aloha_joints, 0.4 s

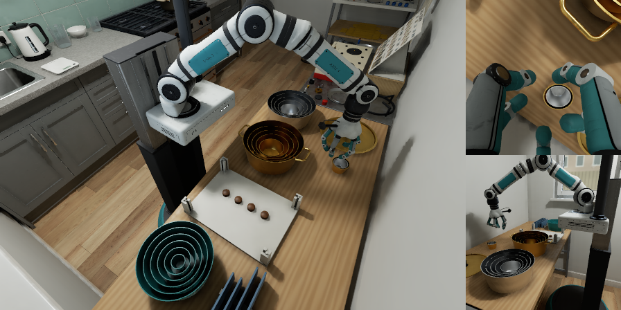R joints -28 46 78 -9 61 -48, 621 259 157, -1 -17 -99, 16 97 -17, 39, tips 0 -29 147, 30 -10 147, 16 22 108, -16 22 108, -29 -9 146. Torso joints 763. Base. Camera 706 -472 835, -43 52 -74, 79 61 -3
[-0.489, 0.810, 1.369, -0.163, 1.056, -0.836, 0.25, 0.000, -0.029, 0.147, 0.030, -0.010, 0.147, 0.016, 0.022, 0.108, -0.016, 0.022, 0.108, -0.029, -0.009, 0.146, 0.763, 0.000, 0.000, 0.000]

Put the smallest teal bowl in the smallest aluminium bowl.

[-0.363, 0.631, 1.682, -0.169, 0.903, -0.938, 0.25, 0.000, -0.029, 0.147, 0.029, -0.010, 0.147, 0.016, 0.022, 0.109, -0.016, 0.022, 0.108, -0.029, -0.008, 0.146, 0.763, 0.000, 0.000, 0.000]
